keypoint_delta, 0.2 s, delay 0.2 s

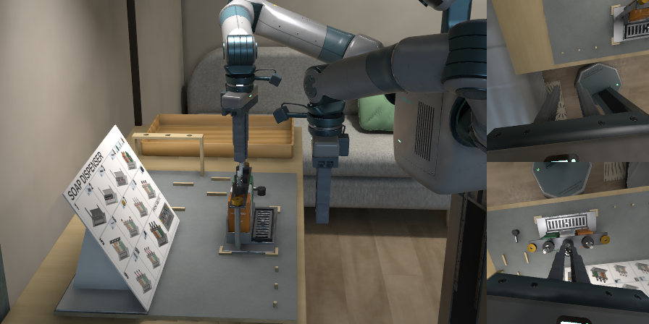R -10 607 1592, 0 100 0, -33 0 -94, 13. L 150 593 1244, 0 100 1, 7 -1 100, 40. Base. Camera 1661, 0 37 93, 100 1 0

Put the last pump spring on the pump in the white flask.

R500504501499500495502500504 L500500500 B500500500
